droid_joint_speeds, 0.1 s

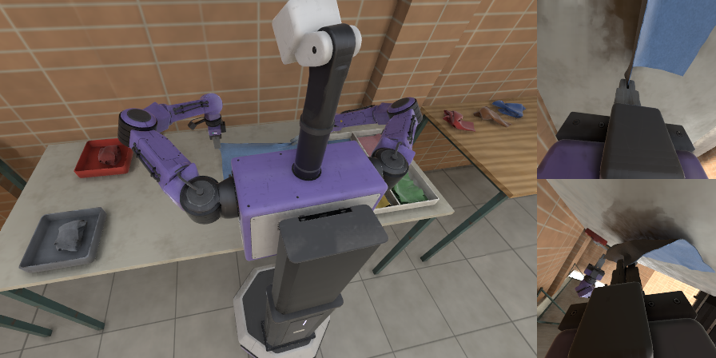R joints 99 47 44 83 24 -61 30, 537 -159 889, 2 90 -44, -68 -31 -66, 6. L joints 107 37 60 88 -51 -84 -23, 556 195 915, 0 0 -100, -100 3 0, 2. Torso joints 754. Base. Camera -306 190 1667, 63 -17 -76, -23 -97 3

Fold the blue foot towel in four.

[-0.01, 0.00, 0.00, -0.02, 0.01, -0.01, 0.00, 0.92, 0.00, -0.01, -0.01, -0.01, 0.00, 0.00, -0.01, 1.00, 0.000, 0.000, 0.000, 0.00]
